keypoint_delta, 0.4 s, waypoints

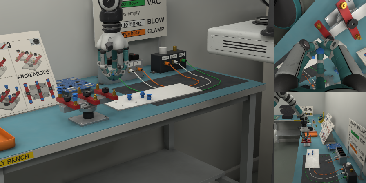R -90 376 1514, 0 100 1, -55 -1 84, 12, tips 0 -13 147, 13 -4 146, 8 12 146, -9 12 146, -14 -4 146. Camera 1399, -1 28 96, 100 3 0

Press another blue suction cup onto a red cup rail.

R451502425494499507505499487t500515490i481506488m488483487r512484487l519505487
